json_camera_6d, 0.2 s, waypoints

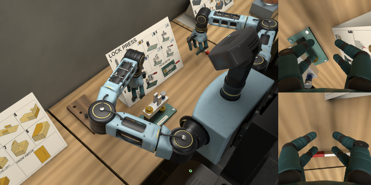R 321 -242 1575, 0 64 77, -63 -60 50, 32, tips 19 -24 131, 19 24 131, -19 24 131, -19 -24 131. L -19 3 1302, 0 63 77, -34 -73 59, 40, tips 19 28 131, 19 -28 131, -19 -28 131, -19 28 131. Base. Camera 1156, 0 -63 -78
{"right": {"position": [0.321, -0.242, 1.575], "rotation": [-0.779, 0.485, -0.398, -0.627, -0.601, 0.496], "gripper": 0.032, "thumb": [0.019, -0.024, 0.131], "index": [0.019, 0.024, 0.131], "middle": [-0.019, 0.024, 0.131], "ring": [-0.019, -0.024, 0.131]}, "left": {"position": [-0.019, 0.003, 1.302], "rotation": [-0.939, 0.266, -0.220, -0.345, -0.726, 0.595], "gripper": 0.040, "thumb": [0.019, 0.028, 0.131], "index": [0.019, -0.028, 0.131], "middle": [-0.019, -0.028, 0.131], "ring": [-0.019, 0.028, 0.131]}, "base": [0.000, 0.000, 0.000]}

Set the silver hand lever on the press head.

{"right": {"position": [0.331, -0.254, 1.593], "rotation": [-0.965, 0.205, -0.166, -0.264, -0.749, 0.608], "gripper": 0.032, "thumb": [0.019, -0.024, 0.131], "index": [0.019, 0.024, 0.131], "middle": [-0.019, 0.024, 0.131], "ring": [-0.019, -0.024, 0.131]}, "left": {"position": [-0.018, 0.003, 1.302], "rotation": [-0.939, 0.266, -0.219, -0.345, -0.726, 0.595], "gripper": 0.040, "thumb": [0.019, 0.028, 0.131], "index": [0.019, -0.028, 0.131], "middle": [-0.019, -0.027, 0.131], "ring": [-0.019, 0.028, 0.131]}, "base": [0.000, 0.000, 0.000]}
